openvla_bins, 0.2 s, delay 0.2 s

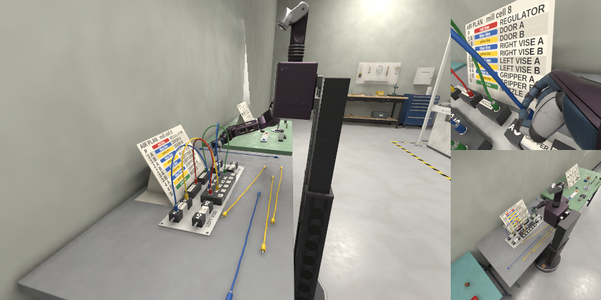R -62 16 1306, -1 78 -62, -100 -2 0, 0, tips 14 29 91, 16 43 92, 5 38 52, -8 37 47, -18 36 42. Base. Camera 541, 2 -95 -31

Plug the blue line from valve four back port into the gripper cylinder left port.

128 141 116 128 128 129 0 128 128 128 128 128 128 128 128 128 128 128 128 128 128 128 128 128 128
